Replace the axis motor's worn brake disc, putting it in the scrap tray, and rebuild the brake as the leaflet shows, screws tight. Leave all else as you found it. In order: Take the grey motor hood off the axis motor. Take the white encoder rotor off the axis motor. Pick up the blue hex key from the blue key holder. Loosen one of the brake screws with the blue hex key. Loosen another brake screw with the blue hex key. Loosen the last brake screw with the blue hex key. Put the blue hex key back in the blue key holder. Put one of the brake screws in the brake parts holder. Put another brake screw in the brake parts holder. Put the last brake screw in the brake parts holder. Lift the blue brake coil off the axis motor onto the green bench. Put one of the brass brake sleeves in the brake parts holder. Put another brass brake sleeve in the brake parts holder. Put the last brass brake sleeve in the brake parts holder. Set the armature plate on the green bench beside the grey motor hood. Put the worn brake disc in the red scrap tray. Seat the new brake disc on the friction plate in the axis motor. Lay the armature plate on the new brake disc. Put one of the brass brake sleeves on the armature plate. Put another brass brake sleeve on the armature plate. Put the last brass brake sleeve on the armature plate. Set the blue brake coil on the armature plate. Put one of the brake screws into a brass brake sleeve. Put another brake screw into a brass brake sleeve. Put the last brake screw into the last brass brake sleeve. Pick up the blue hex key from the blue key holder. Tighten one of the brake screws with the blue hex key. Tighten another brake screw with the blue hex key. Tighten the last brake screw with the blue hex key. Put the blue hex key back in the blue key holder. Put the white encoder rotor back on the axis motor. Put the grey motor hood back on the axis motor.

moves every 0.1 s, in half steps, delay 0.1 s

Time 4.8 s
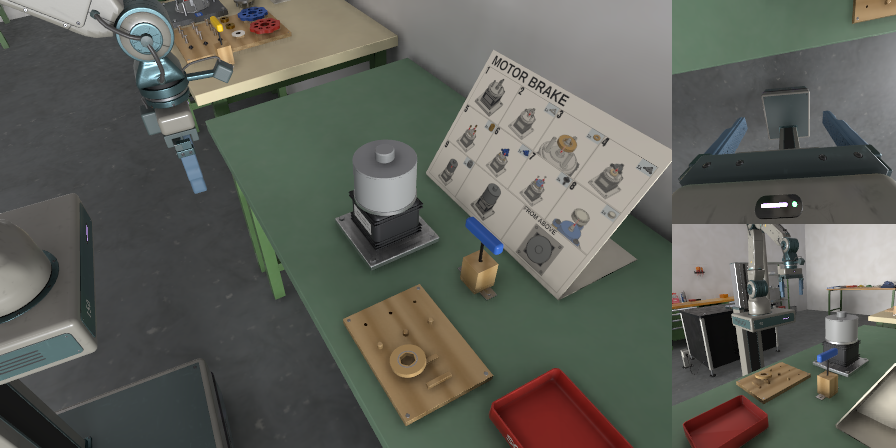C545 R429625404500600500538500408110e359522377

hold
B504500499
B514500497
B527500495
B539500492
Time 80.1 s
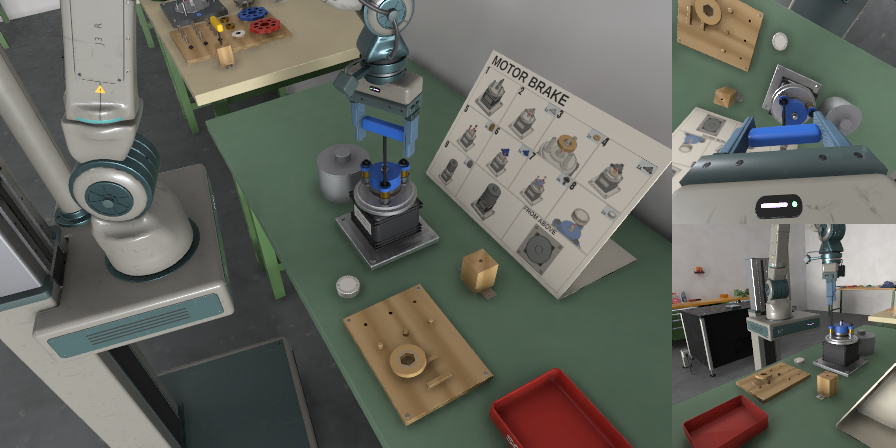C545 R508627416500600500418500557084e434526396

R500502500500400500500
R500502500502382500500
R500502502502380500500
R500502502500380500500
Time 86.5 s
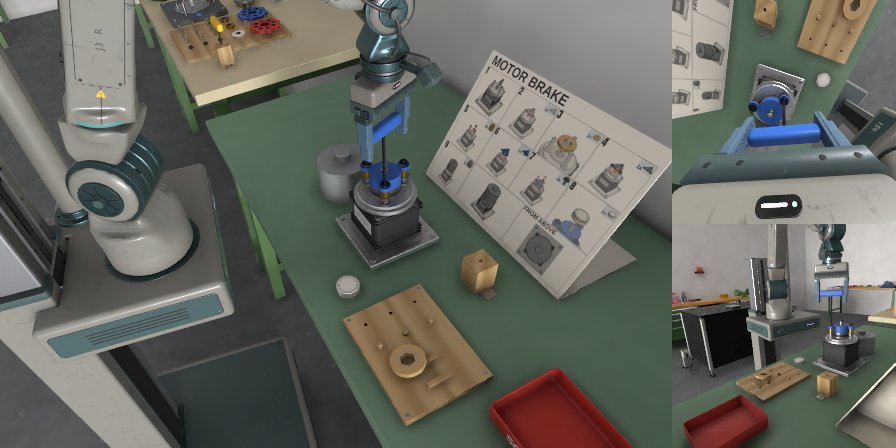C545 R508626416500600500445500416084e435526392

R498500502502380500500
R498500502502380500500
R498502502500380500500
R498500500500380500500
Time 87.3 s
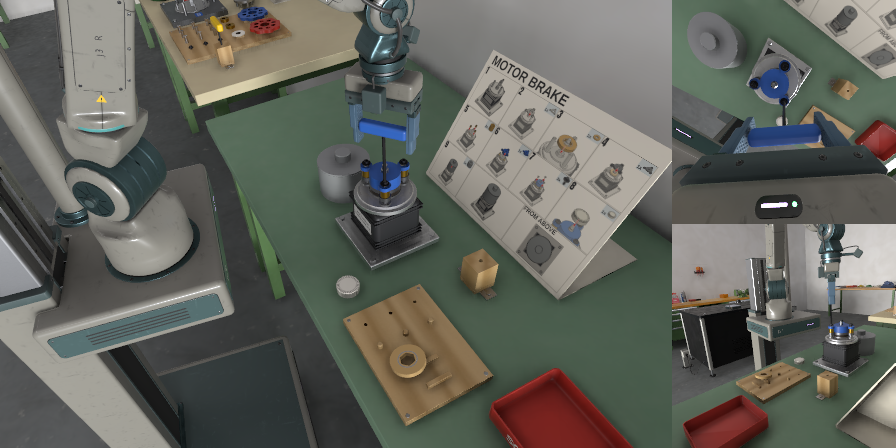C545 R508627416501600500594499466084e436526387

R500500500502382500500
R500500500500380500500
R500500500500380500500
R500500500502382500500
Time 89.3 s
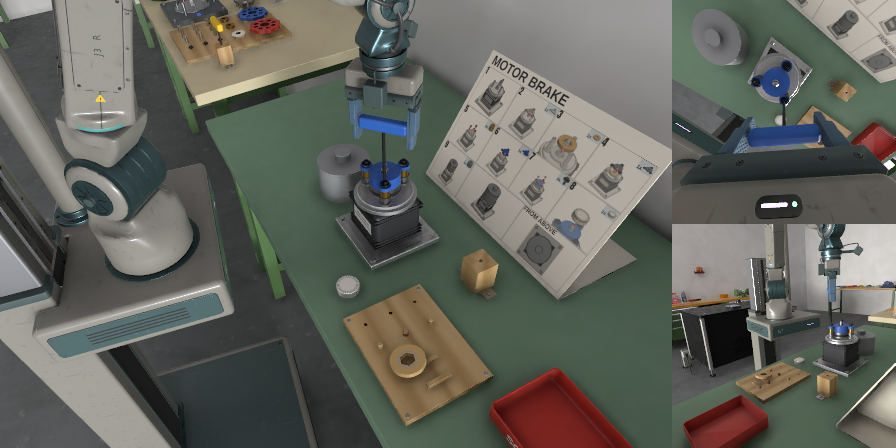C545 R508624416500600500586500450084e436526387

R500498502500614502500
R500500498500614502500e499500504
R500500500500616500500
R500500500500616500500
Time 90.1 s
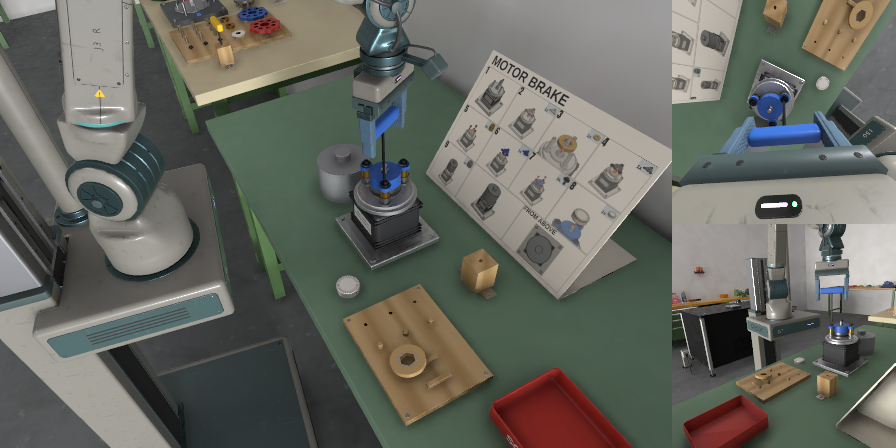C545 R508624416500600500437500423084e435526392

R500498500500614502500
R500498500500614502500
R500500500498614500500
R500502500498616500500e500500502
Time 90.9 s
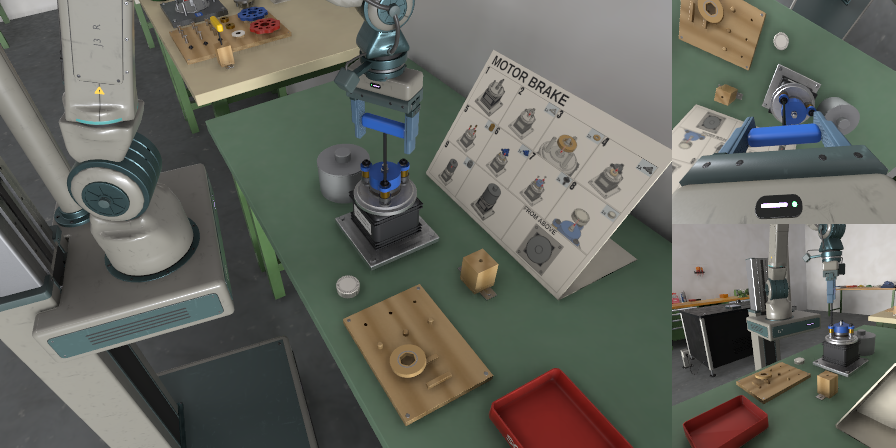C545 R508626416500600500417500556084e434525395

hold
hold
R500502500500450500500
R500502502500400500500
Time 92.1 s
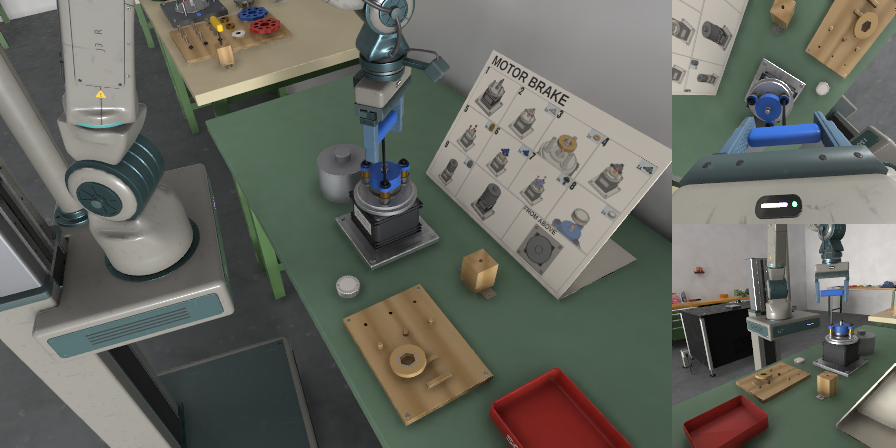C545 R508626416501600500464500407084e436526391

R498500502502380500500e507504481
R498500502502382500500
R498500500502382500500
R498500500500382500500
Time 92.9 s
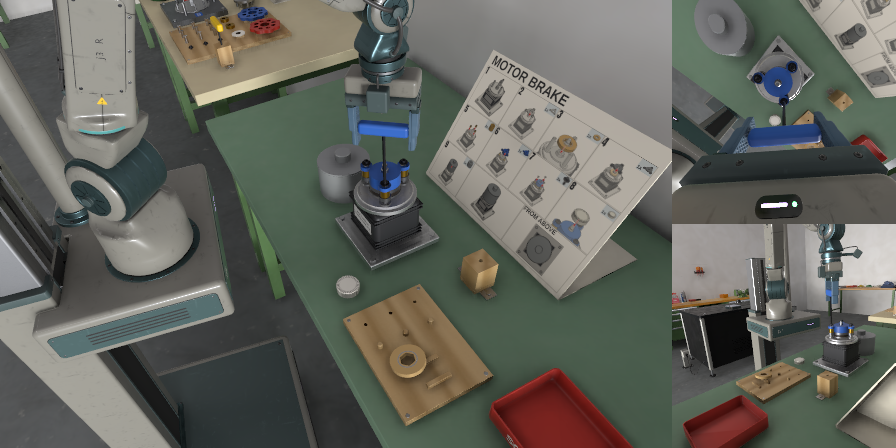C545 R508626416501600500599499485084e437527385

R498500500500380500500
R500500500500390500500e512508472
R500500498502432500500
R500500498502476500500
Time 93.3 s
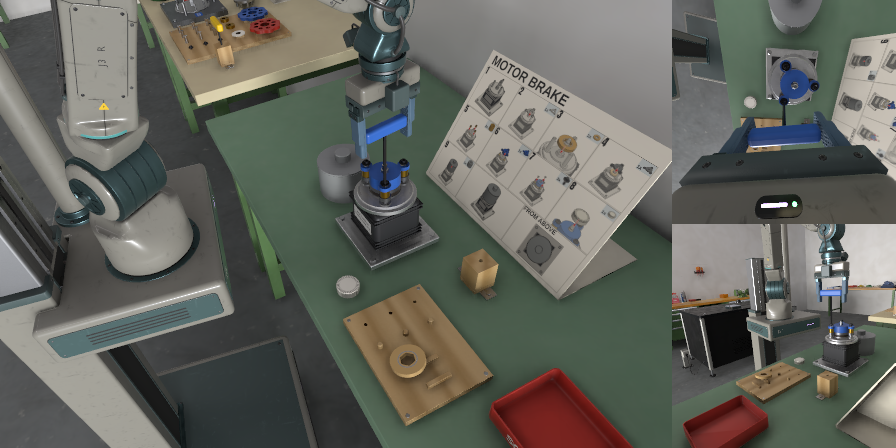C545 R508626416501600499578500563084e438528381

hold
hold
hold
R500490500
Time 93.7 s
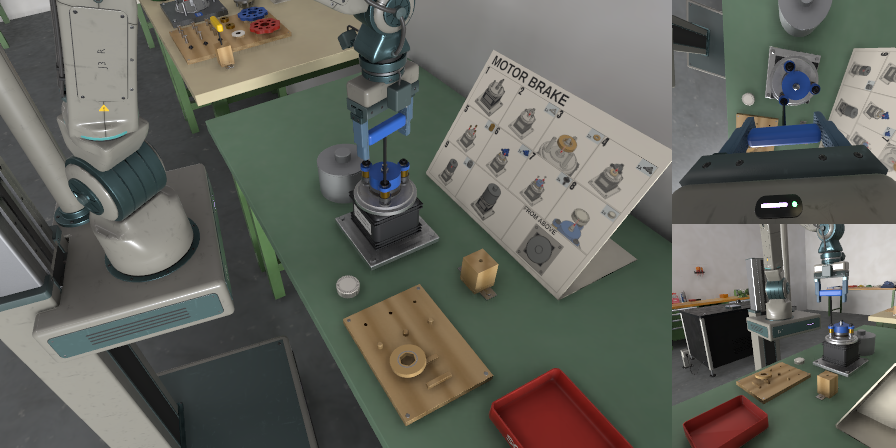C545 R508626416501600500575499566084e439528380

R502478498500504502500
R511464492500528502500
R527464482500556500500
R547492473500568500500
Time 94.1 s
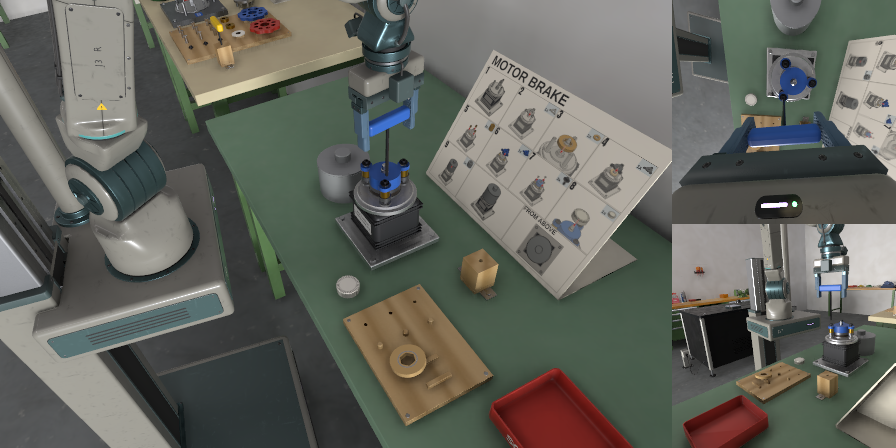C545 R510621414500600500584500554084e437527380

R562528463498568502500
R573556456500568502500
R576564453500568500500
R576566453498568500500
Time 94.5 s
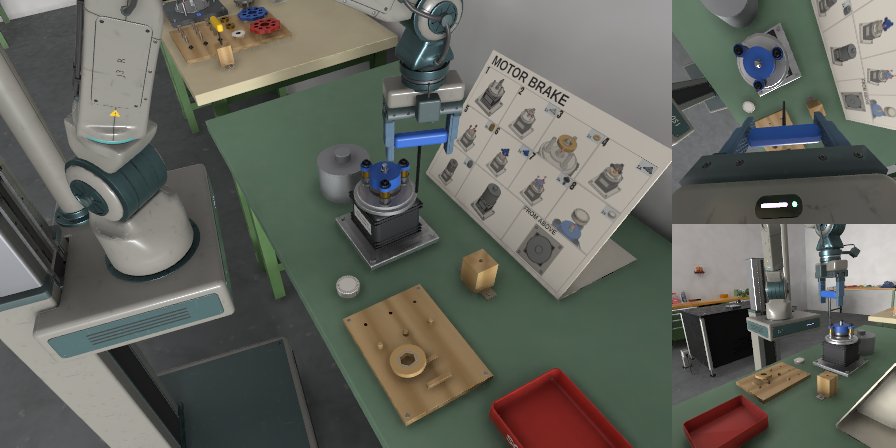C545 R524628406499600500600501505084e447532378

R578566453498568500500
R576564455500568498500
R569560456500568498500
R558550462498568500500e551544498
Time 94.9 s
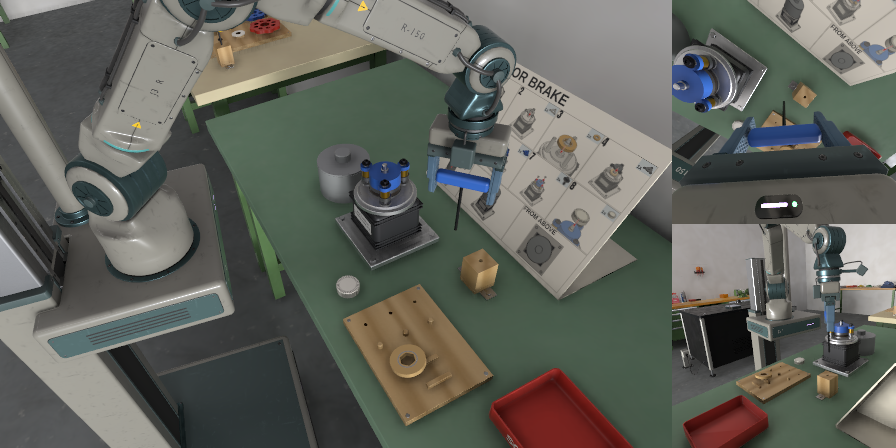C545 R540642396500600500589501455084e463542376

R547542473498568500500
R529536482500568500500
R516530490500562500500
R507520497498538500500
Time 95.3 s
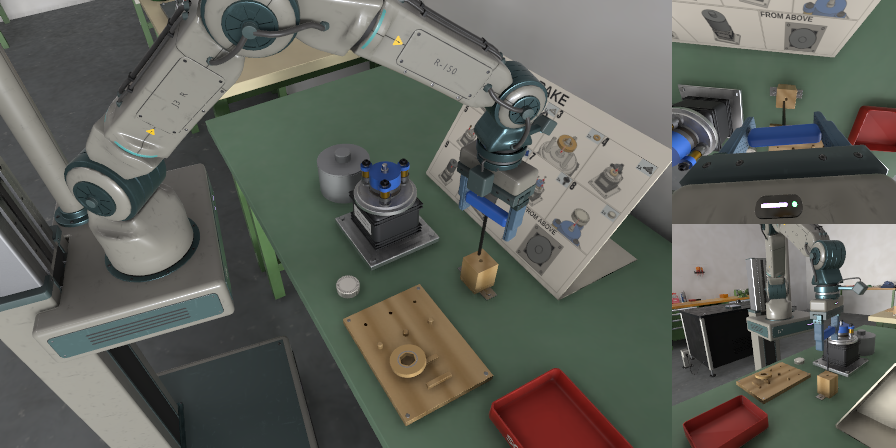C545 R549651391499600500556501417084e473551377

R500508500498514500500
R498502500
hold
hold
hold
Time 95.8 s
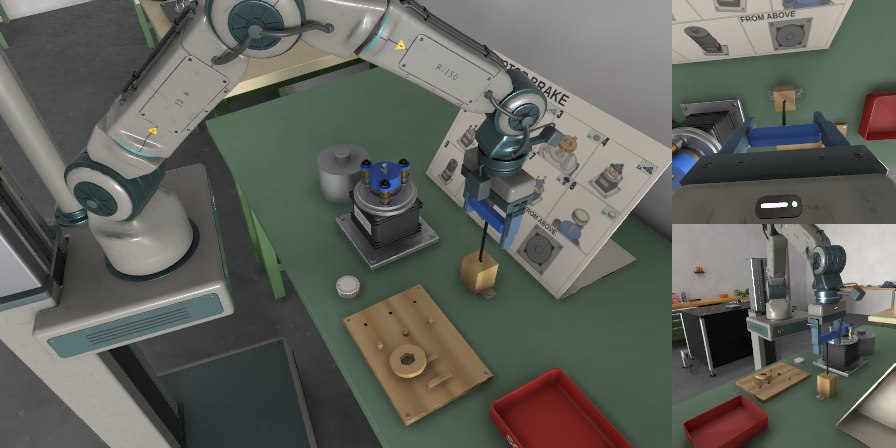C545 R549653391500600500546500411084e474552379

R500500500
R500504500
R500510500
R500512500
hold
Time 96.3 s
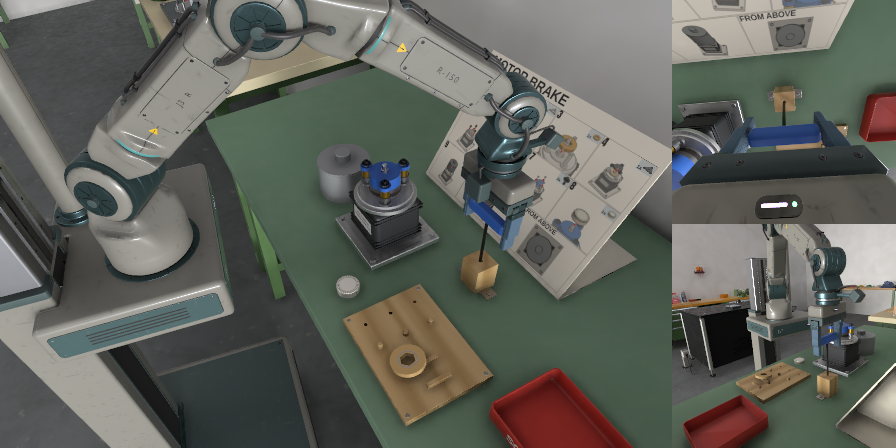C545 R549654391500600500546500411084e475552379

R498502500
hold
hold
R500520500
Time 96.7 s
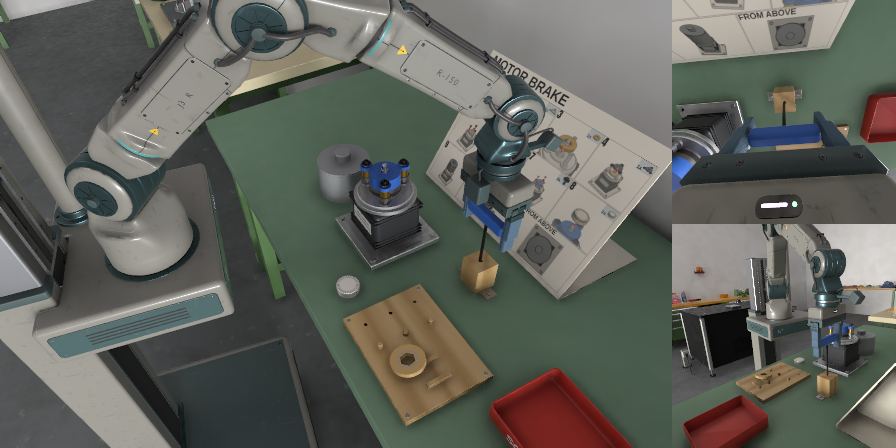C545 R549655391500600499546500411084e475552379

R500540500
R500544500
R498536500
R498528500
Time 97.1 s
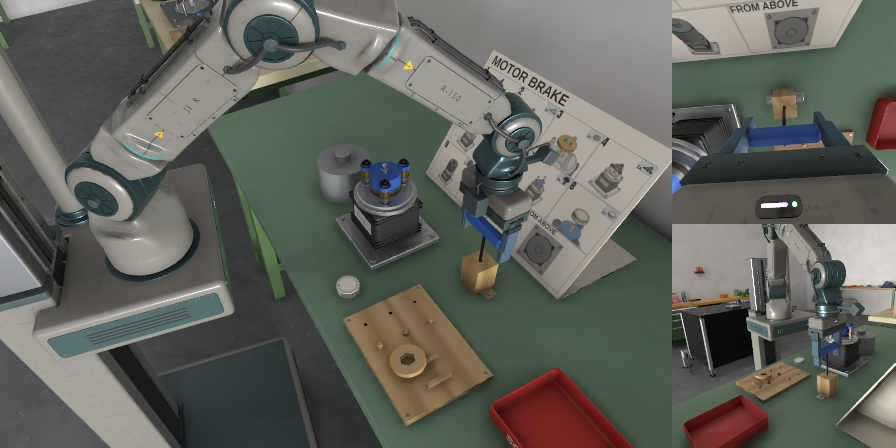C545 R549662391500600500546500411084e477555379

R498520500
R498510500
hold
hold
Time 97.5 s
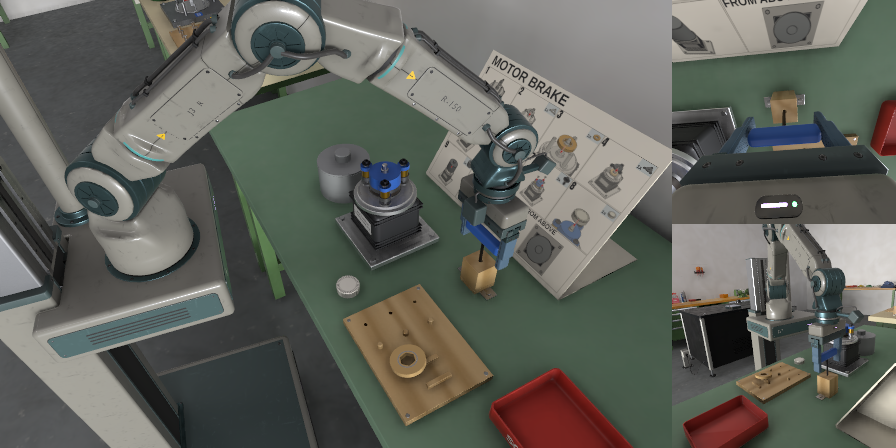C545 R549666391500600500546500411084e479557379

R498500500500500500516
hold
hold
hold
R500496500
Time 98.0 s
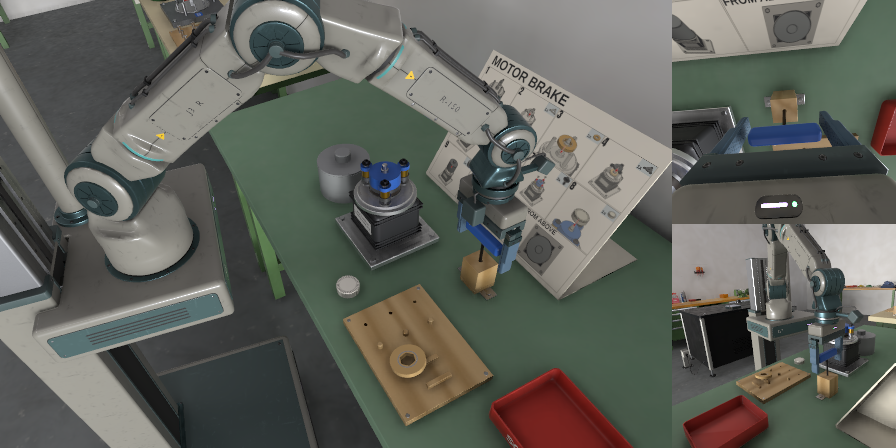C545 R549666391500600500546500411100e479557379

R500484500
R500468500
R500448500
R499432504500508500500
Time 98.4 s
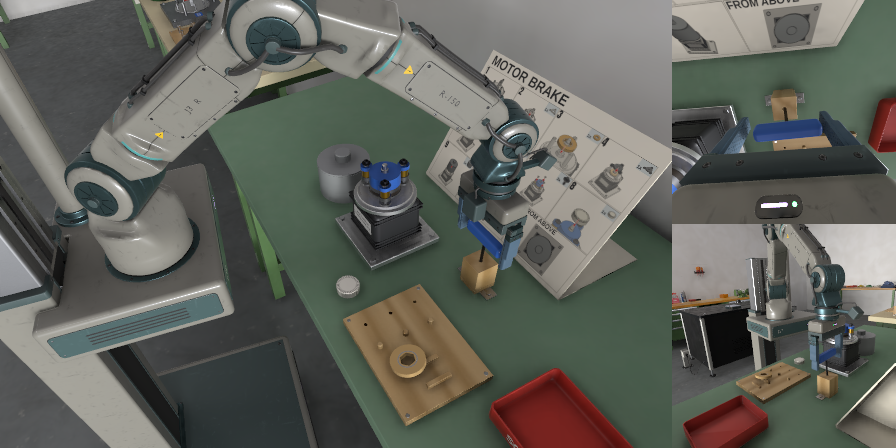C545 R549662391500600500546500411100e477555379

R487434518500548500500
R472444538500590502500
R455456560500608502500e460456553
R442468574500612502460e453456558
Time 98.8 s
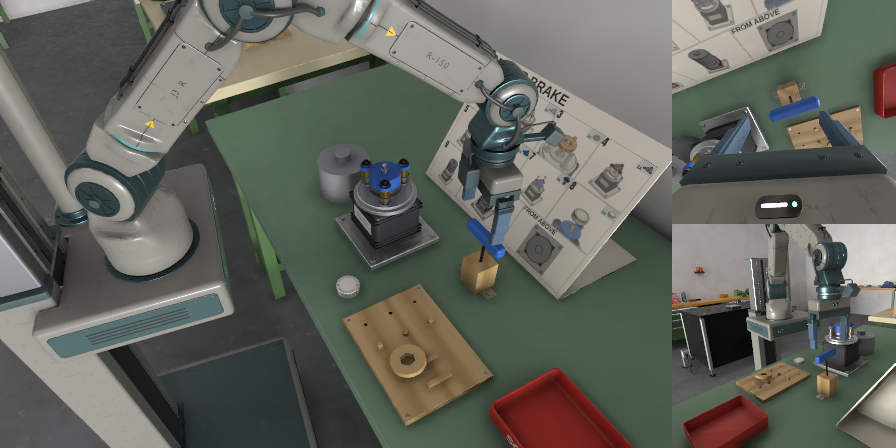C545 R546649395500600500513500401100e471548384

R437474580500612500460e450460561
R437474582498612500460e448462561
R437472580500614502461
R440474578500614502500
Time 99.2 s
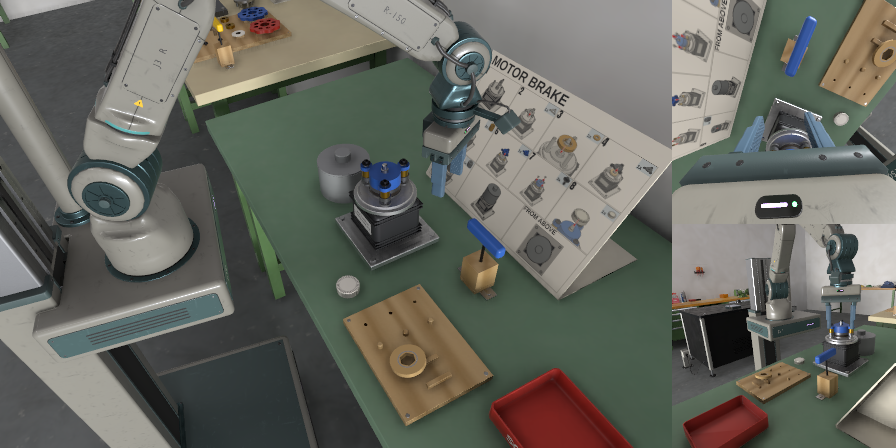C545 R533643412501600500434500424043e460538397

R443482572500612502500
R450494565500612500500
R465514545500614500500
R480532527500606500500
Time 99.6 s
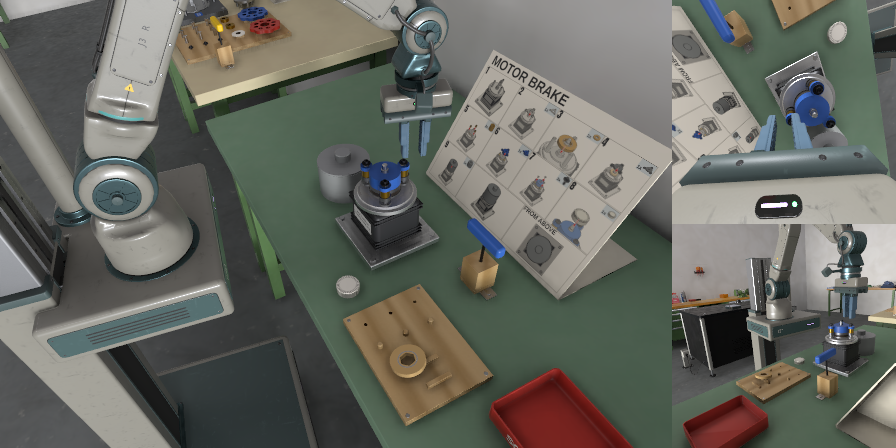C545 R520639427500600500400500499021e450533408

R490538511500566502500
R496532501
R500518498500504500500
hold
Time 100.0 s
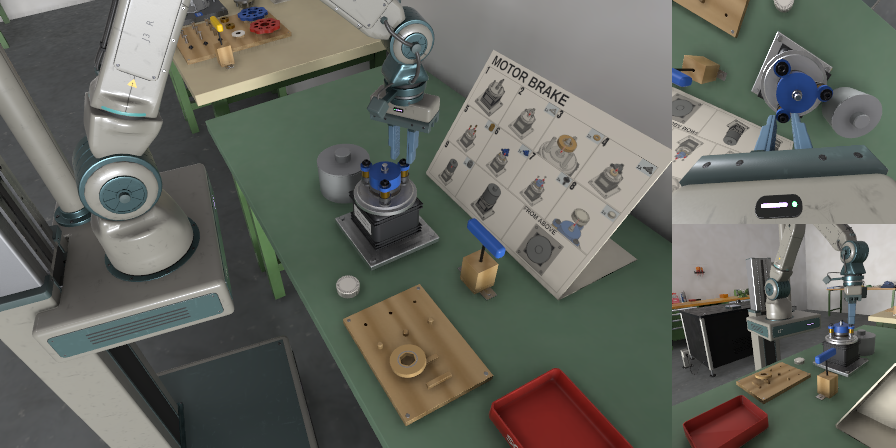C545 R517646431499600500412499548021e450535413

hold
hold
R500498500500498500479
hold
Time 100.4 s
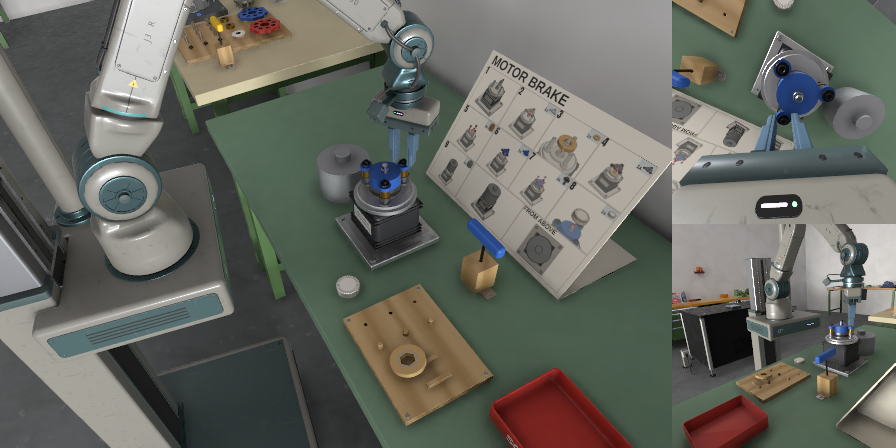C545 R518647431500600500413500549016e451535413

hold
hold
R500500500500492500500
R500500500500452500500
R500500500500408500500
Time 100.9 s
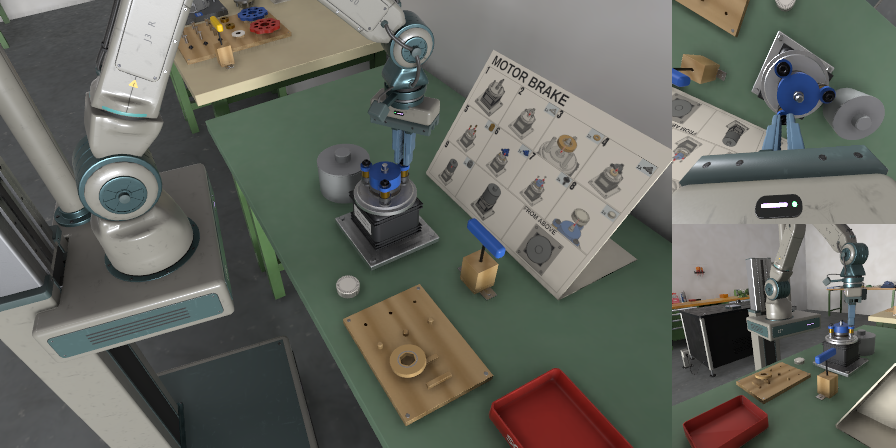C545 R518647431500600500411500546008e451535413

R500500500502388500500
R500500500502384500500e511500465
R500500502502384500500
R500500502502384500500
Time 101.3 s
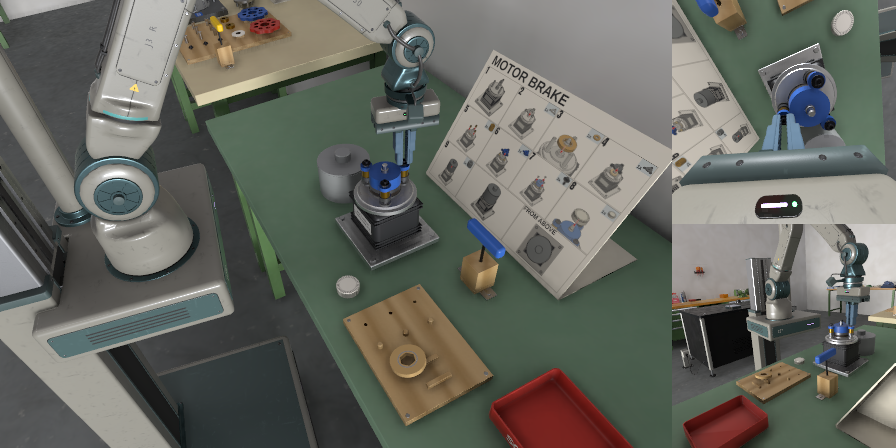C545 R518647431500600500404500471008e453535408

R500500502500384500500
R500500502500384500500
R500500502502384500500
R500500502502384500500
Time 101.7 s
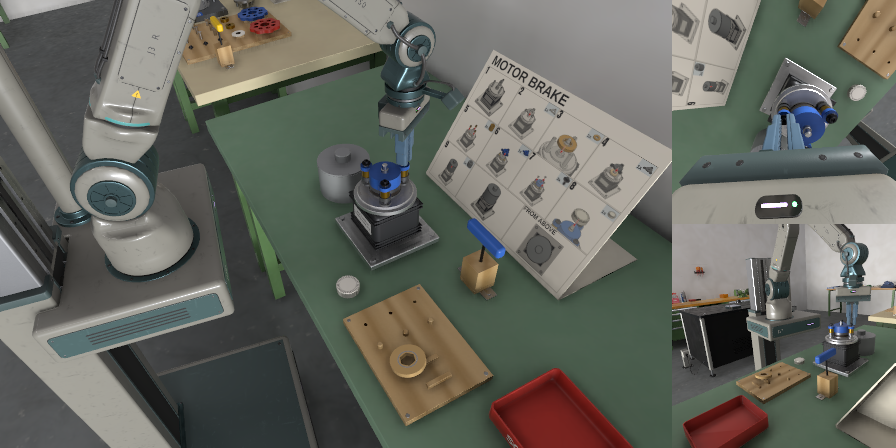C545 R518647431500600499460500408008e455536402

R499500504502384500500
R497500504502384500500
R497500504502382500500
R497500504502382500500e514508464
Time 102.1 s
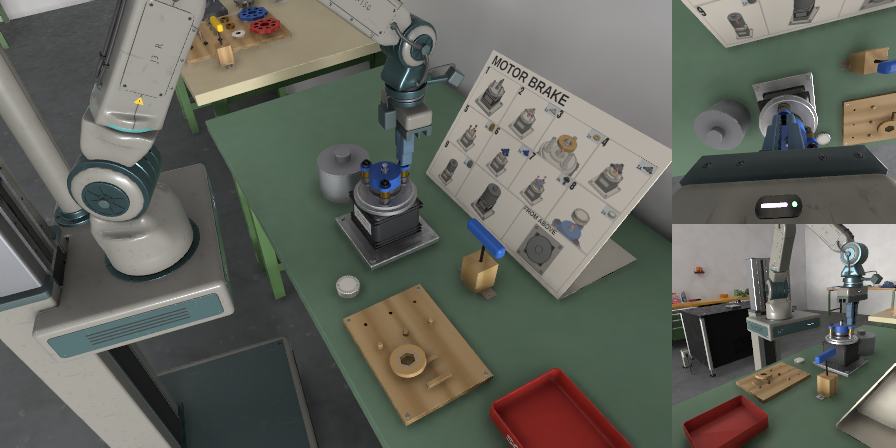C545 R518647431500600499545500411008e457536396

R498500502502384500500
R498500502502384500500
R498498502502384500500
R498498502504384501500
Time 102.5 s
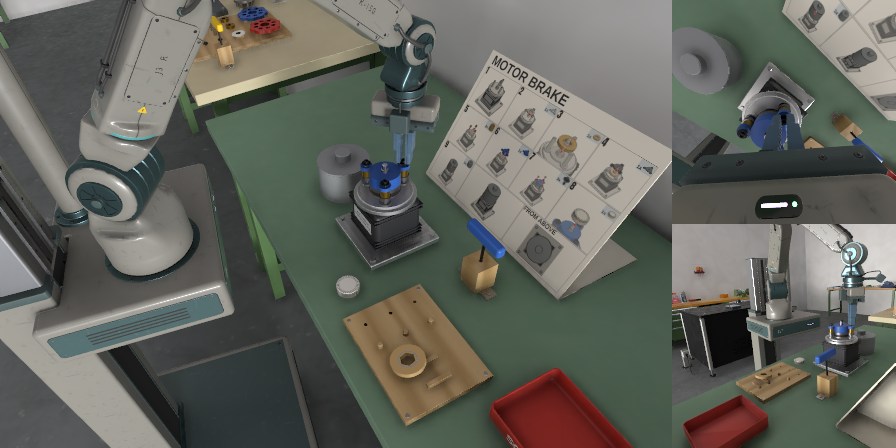C545 R518647431500600499598500478008e460538389

R498498502504384499500
R498498502502384498500
R498498502502384498500e518520458
R498498502502384498500
